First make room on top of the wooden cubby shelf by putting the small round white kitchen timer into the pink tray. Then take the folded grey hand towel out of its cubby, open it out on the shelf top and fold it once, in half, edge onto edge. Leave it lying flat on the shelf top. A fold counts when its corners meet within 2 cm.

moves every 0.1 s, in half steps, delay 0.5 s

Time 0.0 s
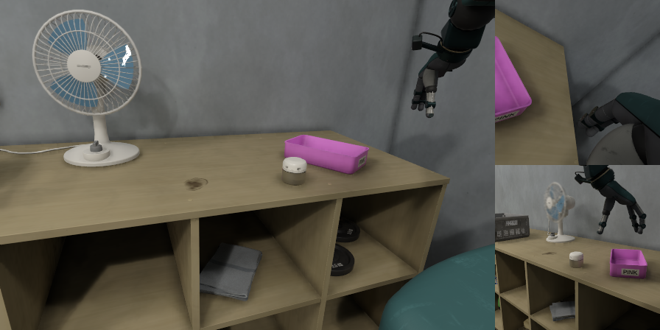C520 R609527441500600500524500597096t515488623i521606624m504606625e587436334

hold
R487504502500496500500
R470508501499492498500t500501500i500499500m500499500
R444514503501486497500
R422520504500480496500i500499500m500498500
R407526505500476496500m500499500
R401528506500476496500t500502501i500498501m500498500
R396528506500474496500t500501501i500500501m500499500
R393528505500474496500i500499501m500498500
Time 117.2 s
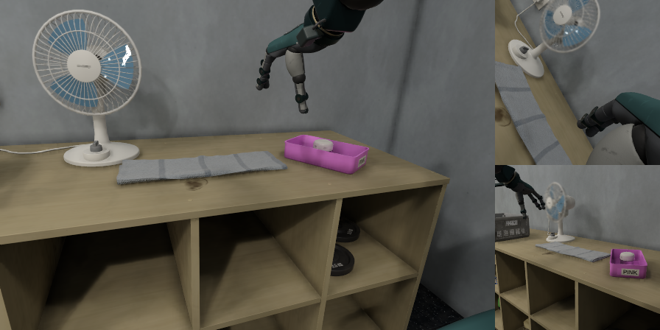C520 R518517400501595533439475575096t515488623i521605624m504606625e575442290

hold
hold
hold
hold
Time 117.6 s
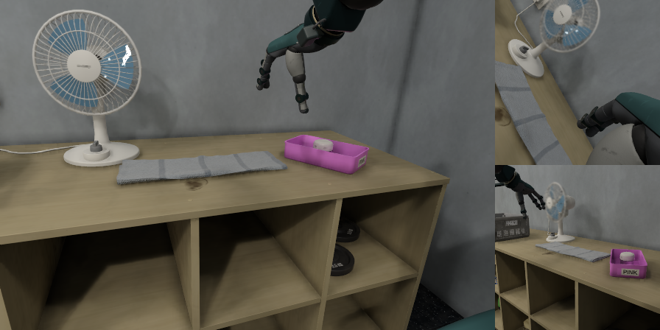C520 R518517400501595533439475575096t515488623i521605624m504606625e575442290

hold
hold
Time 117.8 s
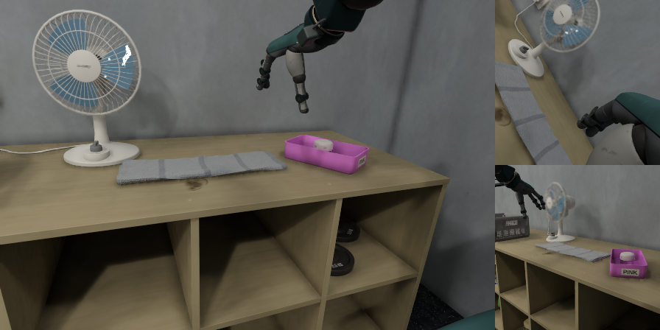C520 R518517400501595533439475575096t515488623i521605624m504606625e575442290

hold
hold
hold
hold
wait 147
done
